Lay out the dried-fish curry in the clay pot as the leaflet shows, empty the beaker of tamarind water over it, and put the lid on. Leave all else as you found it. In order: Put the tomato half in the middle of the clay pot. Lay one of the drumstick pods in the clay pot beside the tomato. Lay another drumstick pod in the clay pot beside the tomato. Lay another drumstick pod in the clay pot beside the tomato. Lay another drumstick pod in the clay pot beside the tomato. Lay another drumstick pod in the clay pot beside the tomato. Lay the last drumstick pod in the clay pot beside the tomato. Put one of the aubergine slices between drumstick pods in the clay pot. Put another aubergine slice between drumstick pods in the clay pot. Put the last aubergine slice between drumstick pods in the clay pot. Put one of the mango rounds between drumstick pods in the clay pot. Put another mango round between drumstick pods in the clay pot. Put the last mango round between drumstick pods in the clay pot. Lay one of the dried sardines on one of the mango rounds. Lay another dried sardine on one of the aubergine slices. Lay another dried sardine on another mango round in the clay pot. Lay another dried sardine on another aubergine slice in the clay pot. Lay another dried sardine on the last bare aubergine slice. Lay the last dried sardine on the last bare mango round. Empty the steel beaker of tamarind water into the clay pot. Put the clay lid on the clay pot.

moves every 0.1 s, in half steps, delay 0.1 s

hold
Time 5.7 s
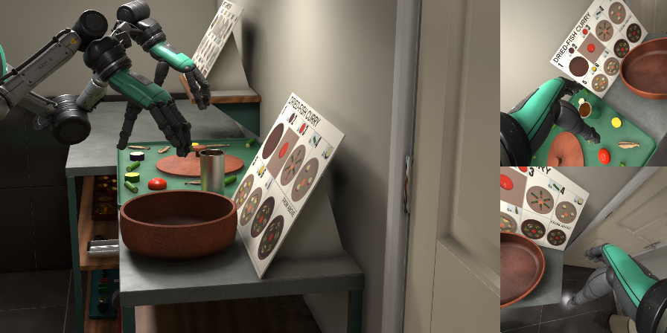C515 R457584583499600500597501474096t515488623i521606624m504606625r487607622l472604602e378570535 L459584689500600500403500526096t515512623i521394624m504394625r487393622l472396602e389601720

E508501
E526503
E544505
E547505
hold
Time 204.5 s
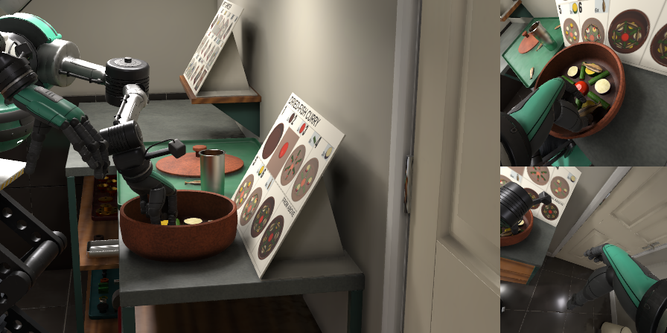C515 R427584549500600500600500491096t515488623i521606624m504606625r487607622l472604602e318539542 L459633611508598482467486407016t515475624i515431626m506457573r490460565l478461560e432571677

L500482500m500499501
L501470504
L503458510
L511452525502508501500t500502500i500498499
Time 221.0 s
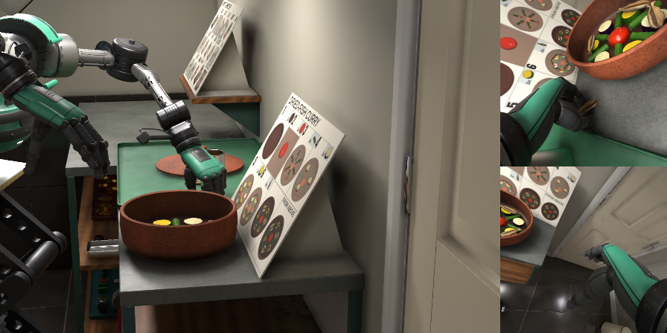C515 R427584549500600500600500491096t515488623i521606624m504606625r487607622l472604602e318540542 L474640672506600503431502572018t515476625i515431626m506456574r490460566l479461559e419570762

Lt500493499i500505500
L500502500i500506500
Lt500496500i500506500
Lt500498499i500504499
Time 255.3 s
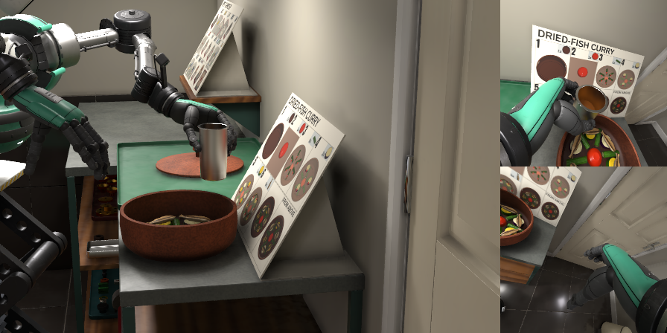C515 R427584549500600500600500491096t515488623i521606624m504606625r487607622l472604602e318540542 L481597645524559423405500470049t516485624i521422625m504421625r487425622l472414609e425551756

L502500439500504500500
L502498452t502464490i500522496m500513497l500501500
L502498465500502500500e517518474
L501500477
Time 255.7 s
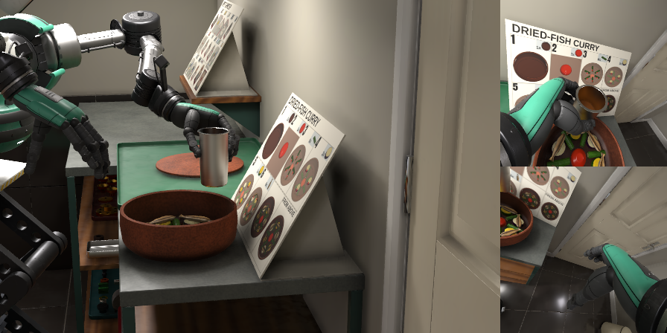C515 R427584549500600500600500491096t515488623i521606624m504606625r487607622l472604602e318540542 L482597633523559423404500472049t516485624i521422625m504421625r487425622l472415609e432551745

hold
hold
hold
hold
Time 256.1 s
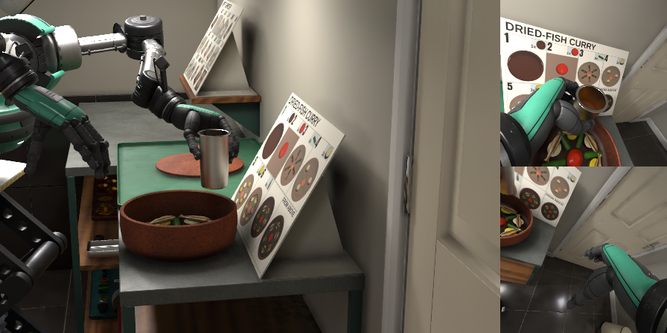C515 R427584549500600500600500491096t515488623i521606624m504606625r487607622l472604602e318540542 L482597631522559422404500472049t516486624i521423626m504421625r487425622l472415609e433554743

hold
L499498504502504488500
L498496506506510477500
L499494504510516463500
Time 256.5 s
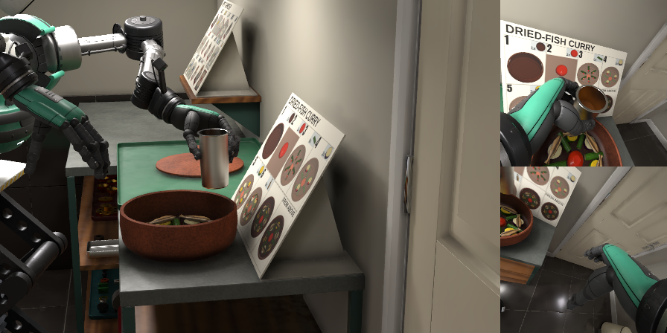C515 R427584549500600500600500491096t515488623i521606624m504606625r487607622l472604602e318540542 L482597632524559423404505474049t516486624i521423626m504421625r487425622l472415609e433554743

L501494496514520454500
L503498492515524444500e498520506
L504502493514524439500e498524506
L503504492514526439500e497526508
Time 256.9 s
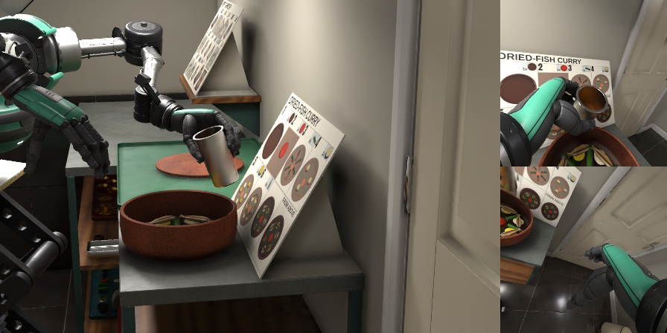C515 R427584549500600500600500491096t515488623i521606624m504606625r487607622l472604602e318540542 L483597631533557425409540490049t516486624i521423626m504421625r487426622l472415609e432558745

L503506492515524444500
L501504492514522448500
L501504492512520453500
L498504493509516461500e501514498
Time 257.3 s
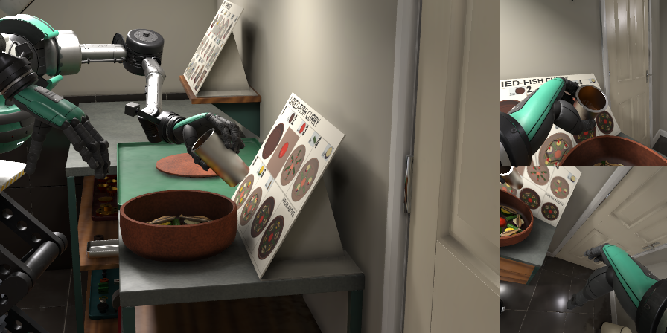C515 R427584549500600500600500491096t515488623i521606624m504606625r487607622l472604602e318540542 L484598630542551425430571510049t516486625i521423626m504421625r488426621l472415609e432563746

L498504493507514468500t502462489i499522495m500513497l500501500
L498502495505512474500
L499502496505508479500
L499502497505508479500
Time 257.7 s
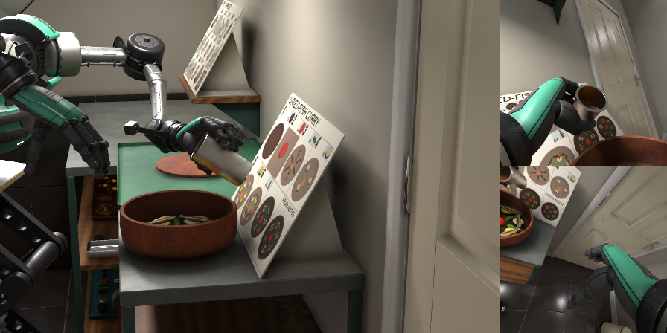C515 R427584549500600500600500491096t515488623i521606624m504606625r487607622l472604602e318540542 L484599628545546423448583520049t517486625i521423626m503422625r488426621l472416609e432566745

L497502497505508480500
L497502497505508480500
L497500497505508480500
L497500497505508480500e503498492
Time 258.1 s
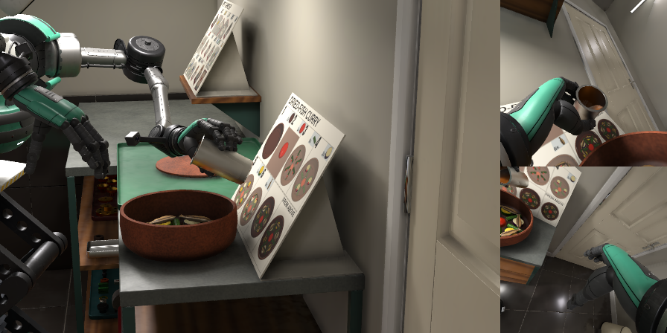C515 R427584549500600500600500491096t515488623i521606624m504606625r487607622l472604602e318540542 L484600627547543423462589526049t517486625i520423626m503422625r488426621l472416609e432568745

L497500497505508480500
L495498496505508480500
L495500496506508481500
L495498496507508479500
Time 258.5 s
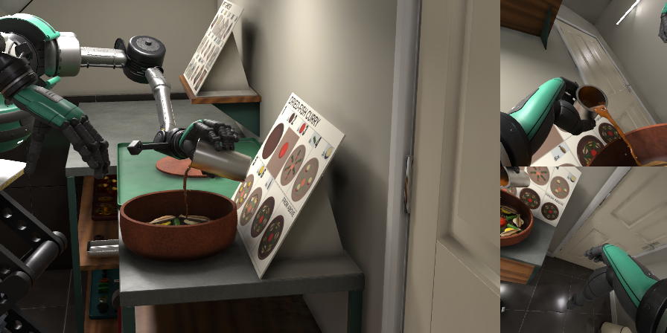C515 R427584549500600500600500491096t515488623i521606624m504606625r487607622l472604602e318539542 L483600627548539422476592531049t517486625i520423626m503422625r488426621l472416609e433567744

L495498496505510479500
L495498496505510480500
L495498496505508480500
L495496496505508479500
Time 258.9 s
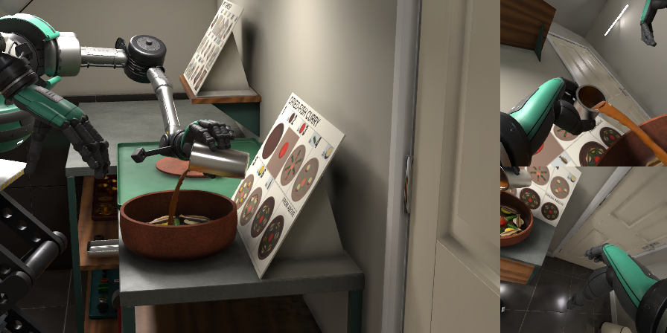C515 R427584549500600500600500491096t515488623i521606624m504606625r487607622l472604602e318539542 L482600626548535420491593536049t517486625i520423626m503422625r488426621l472416609e433567743

L493498496505508479500e505490491
L493496496507510479500e505486491
L493498496506508481500e505486491
L493496496505508480500
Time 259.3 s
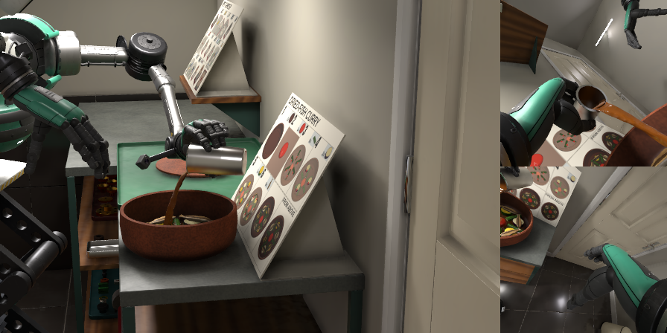C515 R427584549500600500600500491096t515488623i521606624m504606625r487607622l472604602e318539542 L481599625549531419509591540049t517486625i520423626m503422625r488426621l472416609e434565741

L491496495505508479500
L493496496505510479500
L492496497508510477500
L491496497508512475500
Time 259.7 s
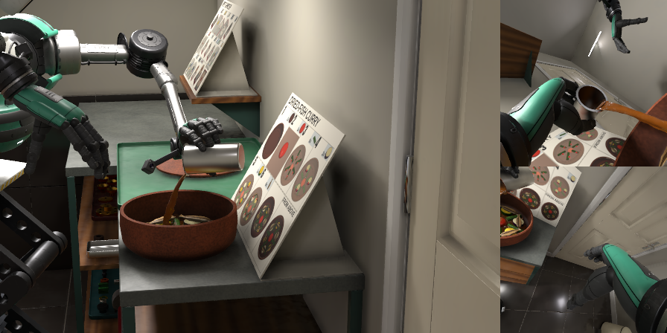C515 R427584549500600500600500491096t515488623i521606624m504606625r487607622l472604602e318540542 L480598624548528417523588542049t517486625i520423626m503422625r488426621l472416609e435563740

L489494494508512469500
L486496493510514465500
L484496492511516461500
L485498495510516463500
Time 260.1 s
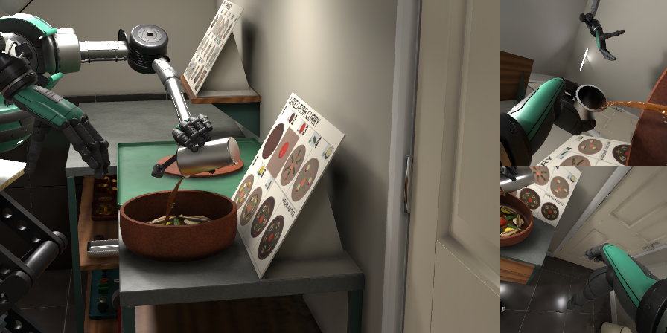C515 R427584549500600500600500491096t515488623i521606624m504606625r487607622l472604602e318540542 L477597622546523414545577545049t517486625i520423626m503422625r488426621l472416609e436560738

L487498495508514469500
L491500497505510479500
L494498498504506489500
L498498499501502496500
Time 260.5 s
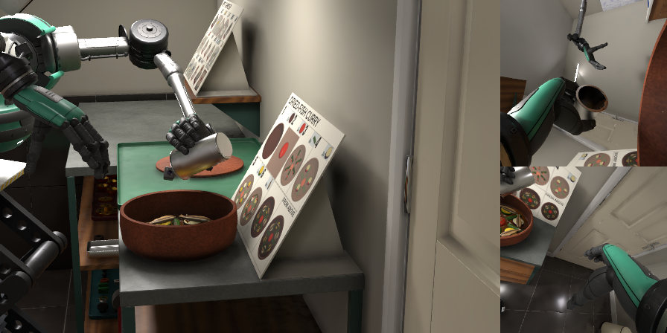C515 R427584549500600500600500491096t515488623i521606624m504606625r487607622l472604602e318540542 L475597621543519412563564544049t517486625i520423626m503422625r488426621l472416609e437557735

hold
hold
hold
hold
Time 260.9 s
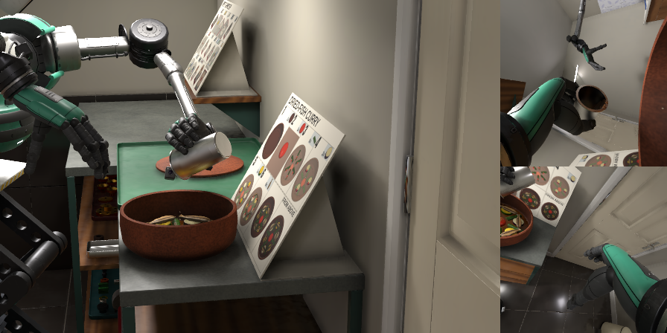C515 R427584549500600500600500491096t515488623i521606624m504606625r487607622l472604602e318540542 L475597621543519412564563544049t517486625i520423626m503422625r488426621l472416609e437557735

hold
hold
hold
hold
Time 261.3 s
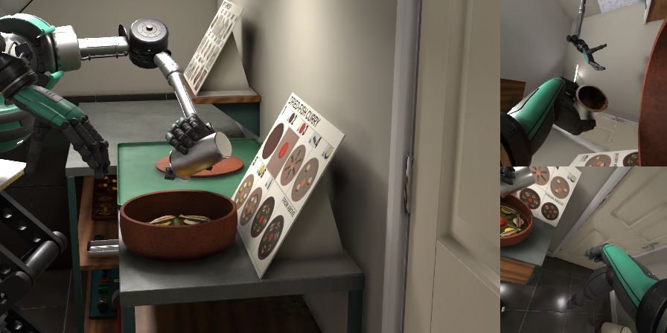C515 R427584549500600500600500491096t515488623i521606624m504606625r487607622l472604602e318540542 L475597621543519412564563544049t517486625i520423626m503422625r488426621l472416609e437557735

hold
hold
hold
hold
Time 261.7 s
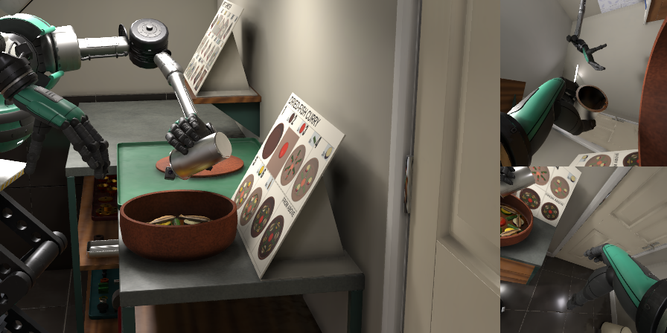C515 R427584549500600500600500491096t515488623i521606624m504606625r487607622l472604602e318540542 L475597621543519412564563544049t517486625i520423626m503422625r488426621l472416609e437557735

hold
hold
hold
hold
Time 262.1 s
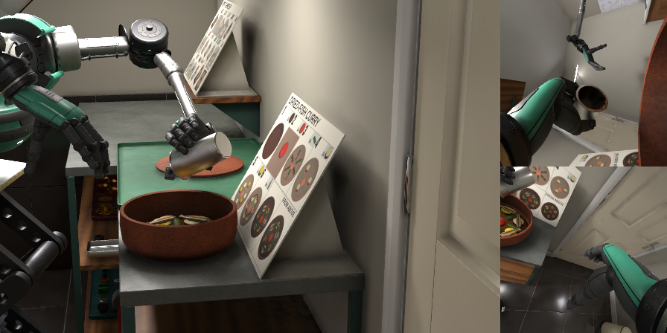C515 R427584549500600500600500491096t515488623i521606624m504606625r487607622l472604602e318540542 L475597621543519412564563544049t517486625i520423626m503422625r488426621l472416609e437557735

hold
hold
hold
hold
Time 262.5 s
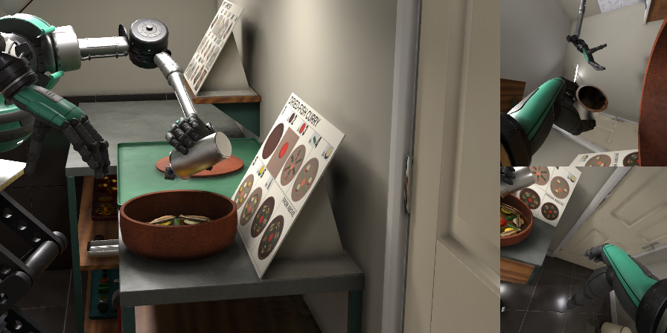C515 R427584549500600500600500491096t515488623i521606624m504606625r487607622l472604602e318540542 L475597621543519412564563544049t517486625i520423626m503422625r488426621l472416609e437557735

hold
hold
hold
hold
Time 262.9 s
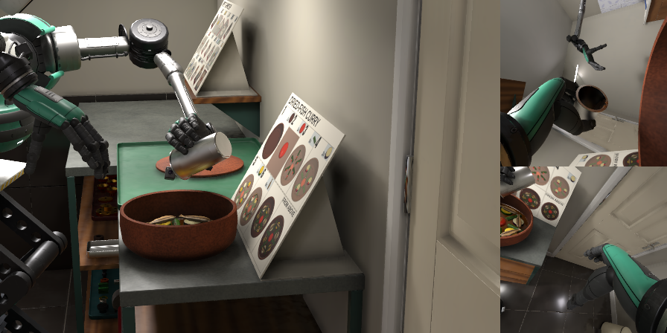C515 R427584549500600500600500491096t515488623i521606624m504606625r487607622l472604602e318540542 L475597621543519412564563544049t517486625i520423626m503422625r488426621l472416609e437557735

hold
hold
hold
hold
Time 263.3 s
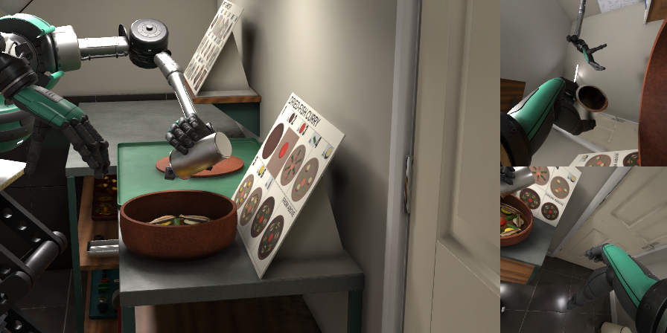C515 R427584549500600500600500491096t515488623i521606624m504606625r487607622l472604602e318540542 L475597621543519412564563544049t517486625i520423626m503422625r488426621l472416609e437557735

hold
hold
hold
hold
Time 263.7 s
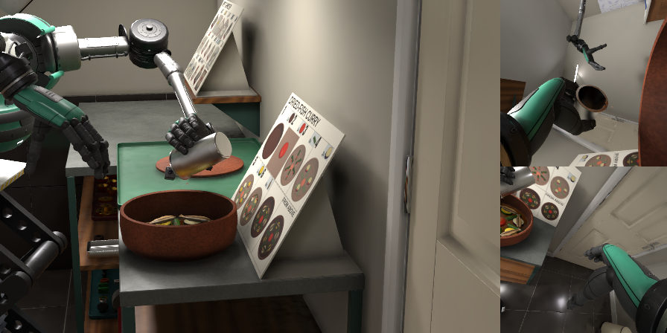C515 R427584549500600500600500491096t515488623i521606624m504606625r487607622l472604602e318540542 L475597621543519412564563544049t517486625i520423626m503422625r488426621l472416609e437557735

hold
hold
L504500501497496509500
L509500503494490523500
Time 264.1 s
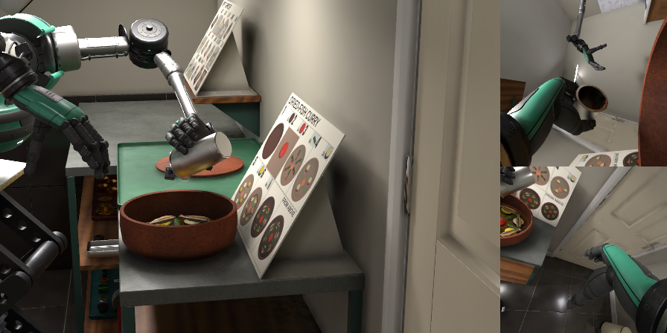C515 R427584549500600500600500491096t515488623i521606624m504606625r487607622l472604602e318540542 L475597621543519412563564544049t517486625i520423626m503422625r488426621l472416609e437557735

L514502507489484539500
L518502510485478550500
L521506512484474558500e490528524
L523506512483474562500e490526522
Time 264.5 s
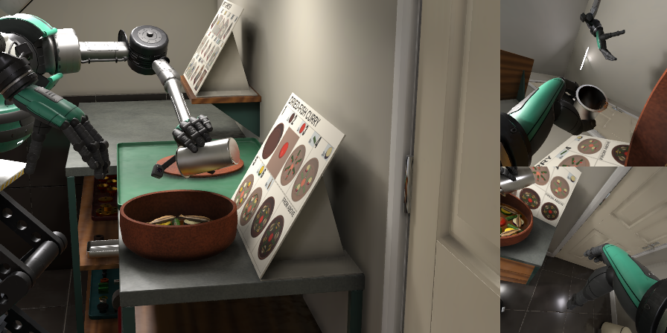C515 R427584549500600500600500491096t515488623i521606624m504606625r487607622l472604602e318540542 L478598623547525415536582544049t517486625i520423626m503422625r488426621l472416609e436561738

L521504512482474566500e490526522
L518506515482472566500e487528525
L516500514482472566500e486522523
L512496515482472566500e487514519
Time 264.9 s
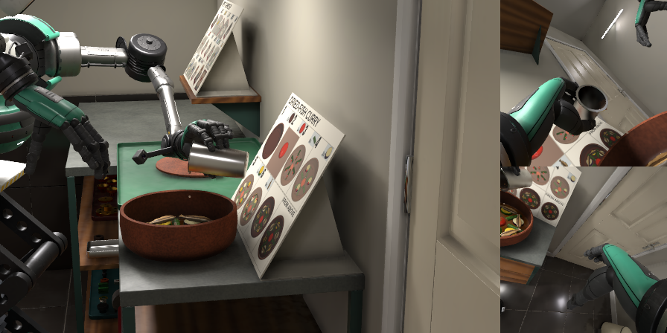C515 R427584549500600500600500491096t515488623i521606624m504606625r487607622l472604602e318540542 L483600626548537420488593535049t517486625i520423626m503422625r488426621l472416609e434566742

L508492513482472566500e490504516
L506490515483472564500e496488511
L504488514482472564500e500476506
L501490515484472566500
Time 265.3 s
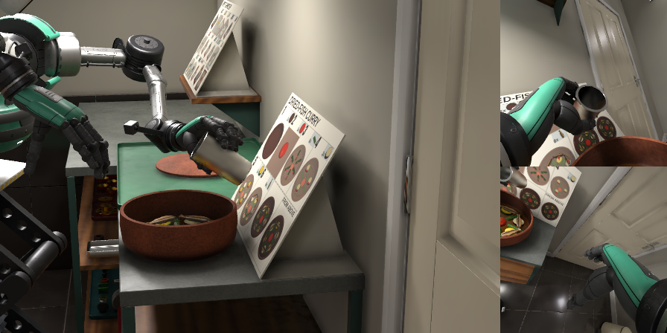C515 R427584549500600500600500491096t515488623i521606624m504606625r487607622l472604602e318540542 L484598629544547423442580516049t517486625i520423626m503422625r488426621l472416609e432567746

L497496528484472564500
L493504552486470559500
L490520592490470549500e462480557
L488532623492470542500e442484577
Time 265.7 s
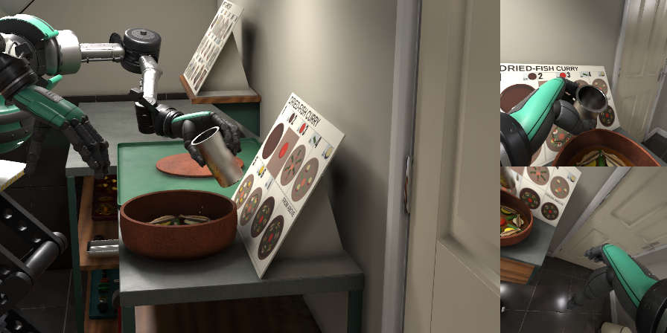C515 R427584549500600500600500491096t515488623i521606624m504606625r487607622l472604602e318540542 L483599636536556425413548494049t517486625i520423626m503422625r488426621l472416609e430563749

L488538640491468539500e424494588
L488542642488466540500e414504585
L490540640485466537500e405502580
L489542638484468535500
